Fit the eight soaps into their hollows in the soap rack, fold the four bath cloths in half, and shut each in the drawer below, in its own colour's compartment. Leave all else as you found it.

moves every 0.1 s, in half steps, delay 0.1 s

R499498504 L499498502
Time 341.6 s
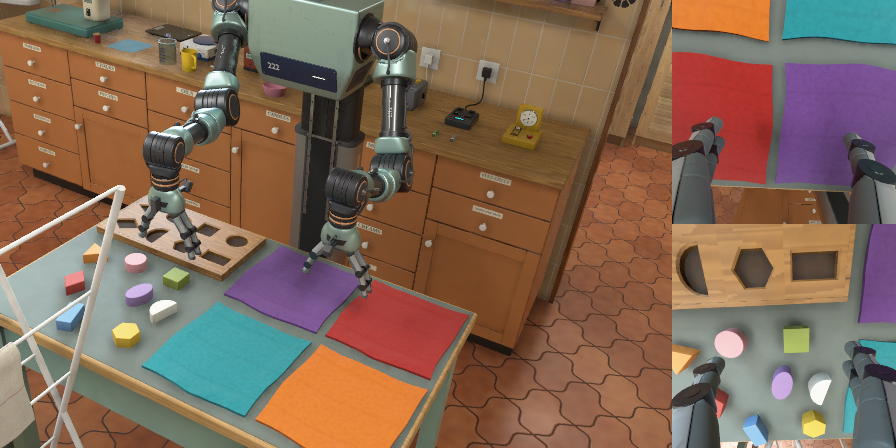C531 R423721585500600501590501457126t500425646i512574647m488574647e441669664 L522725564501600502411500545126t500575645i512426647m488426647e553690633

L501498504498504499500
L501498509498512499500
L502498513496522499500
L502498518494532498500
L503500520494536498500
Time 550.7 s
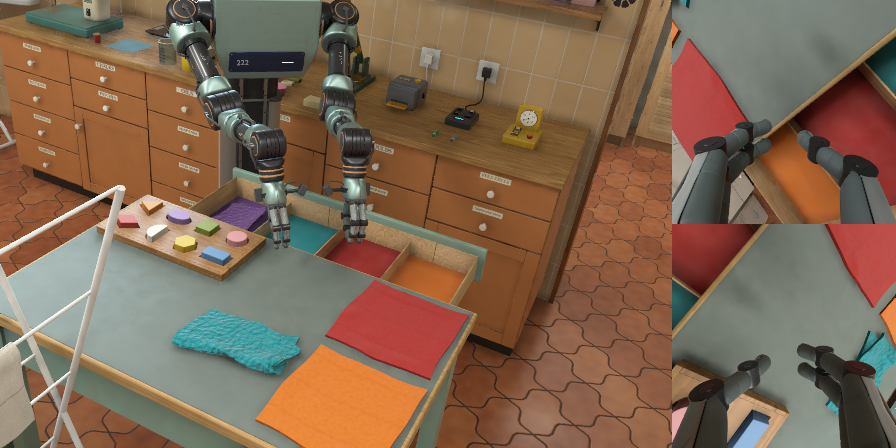C531 R485726602517593468526465410028t500477645i512522647m488523646e442682693 L532728614505593465473535589028t500523646i512478647m488478647e520682714

B531540455
B526534462
B520527470
B514520478
B507511488
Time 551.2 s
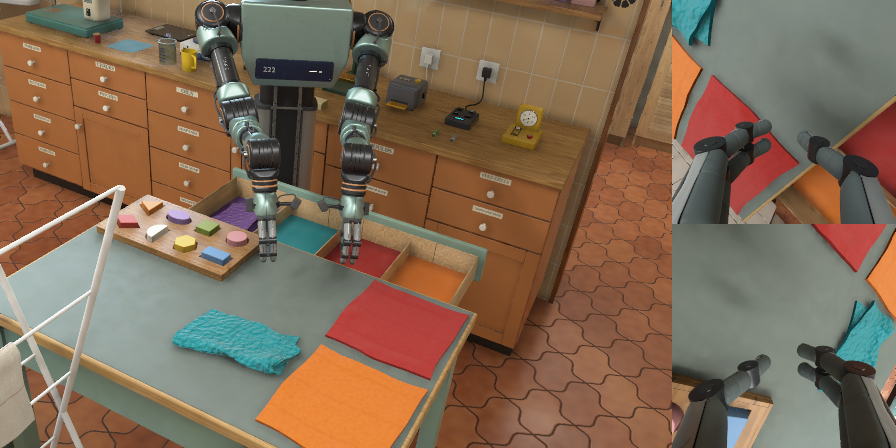C531 R480726590512593466512465407028t500477645i512522647m488523646e452683686 L528729594500593464487535593028t500523646i512478647m488478647e532683695

B503506494
R496496505 B505510490
B510522479
B516534468
B521544458
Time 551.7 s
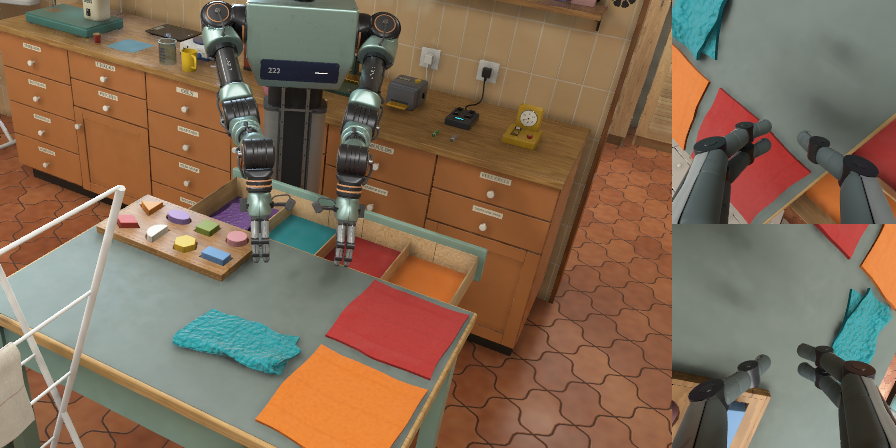C531 R476726587510593465505464407028t500477645i512522647m488523646e455682684 L524727588498593464493536593028t500523646i512478647m488478647e535682689

B525550452
B527553448
B527554447
B526551449
B524547452
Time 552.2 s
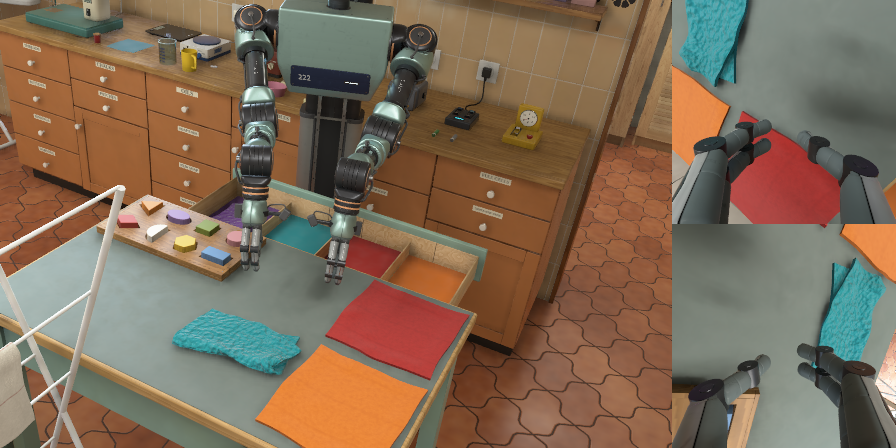C531 R472726579503593464489465407028t500477645i512522647m488523646e467682679 L520728571491593465510535593028t500523646i512478647m488478647e548682669

B519539461
B514530470
B509519481
B504508492
B506507494
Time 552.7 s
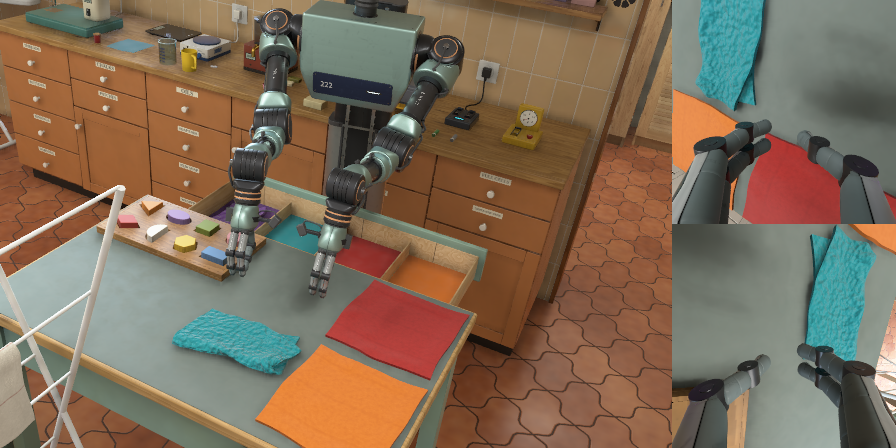C531 R466726574498593464476465409028t500477645i512522647m488523646e475683674 L513729559486593467522535591028t500523646i512478647m488478647e553683653

B514516487
B525528478
B533537471
B538542467
B539543465
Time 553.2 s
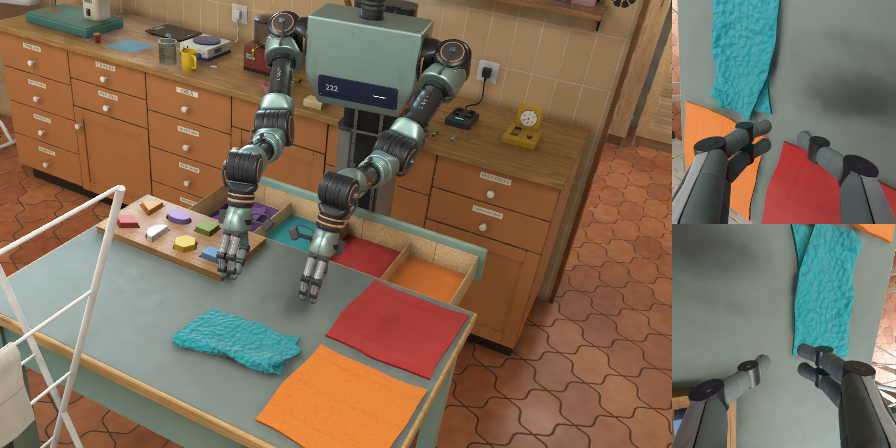C531 R463726567496593464470465411028t500477645i512522647m488523646e479682665 L508728550485593467528536589028t500523646i512478647m488478647e556682639

B537541466
B532536470
B525528477
B517518485
B507507494
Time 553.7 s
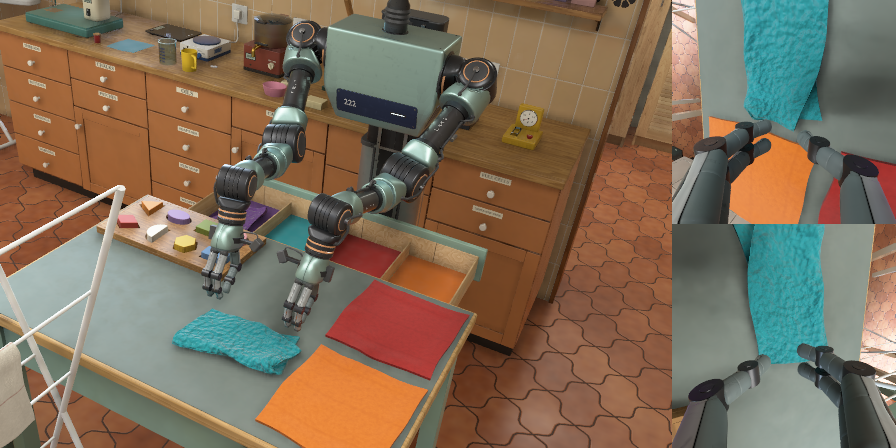C531 R458726552492593465460465415028t500477645i512522647m488523646e485683649 L501729529481593470538535585028t500523646i512478647m488478647e558683614

hold
hold
hold
hold
hold
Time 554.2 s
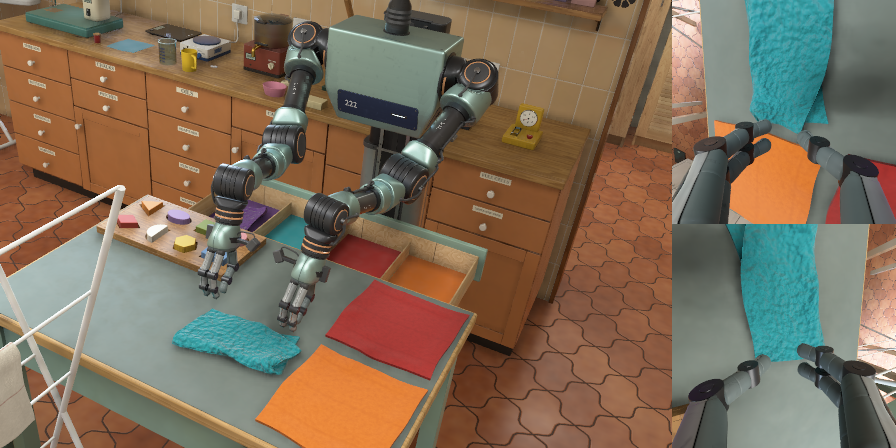C531 R457726552492593465459465416028t500477645i512522647m488523646e485683647 L499728529481593470539536585028t500523646i512478647m488478647e558683612

hold
hold
hold
hold
R499502502 L500502500
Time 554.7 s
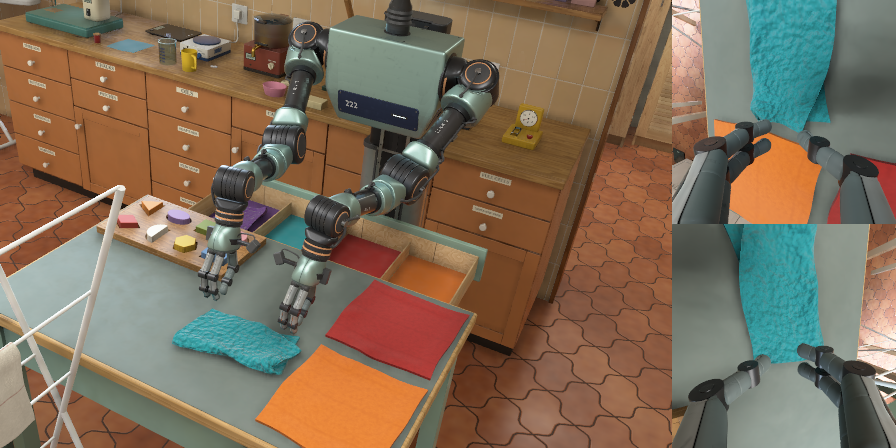C531 R457726551492593465459465416028t500477645i512522647m488523646e485682647 L499728528481593470539535585028t500523646i512478647m488478647e558682611

R498508499497500501500 L499508497499500502500
R496514501 L498512495497500503500
R497520503496500501500 L496516494
R496524501494502500500 L494518494497498503500
R494528498493502502500 L490520492494498504500
